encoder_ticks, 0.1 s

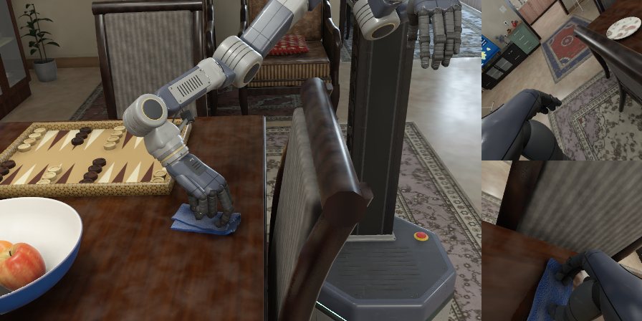R joints 50 60 -35 27 67 -90 -103, 520 -463 765, 0 0 -100, 40 91 0, 34, tips 15 22 125, 24 71 125, 6 71 125, -10 40 66, -21 39 59. L joints -84 72 48 100 -73 -96 -2, 424 -61 1057, 0 0 -100, -100 0 0, 96, tips 15 12 123, 21 -106 124, 4 -106 125, -13 -107 122, -28 -104 102. Torso joints 536. Camera 1323 -343 1316, -88 -6 -47, -4 100 -5
2616,2727,1645,2355,2806,1023,872,34,15,22,125,24,71,125,6,71,125,-10,40,66,-21,39,59,1089,2869,2593,3181,1215,957,2029,96,15,12,123,21,-106,124,4,-106,125,-13,-107,122,-28,-104,102,536

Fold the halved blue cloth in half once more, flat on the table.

2611,2732,1646,2335,2805,1028,864,24,15,27,125,24,67,125,6,67,125,-10,40,66,-21,39,59,1089,2869,2593,3179,1216,957,2030,96,15,12,123,21,-106,124,4,-106,125,-13,-107,122,-28,-104,102,536
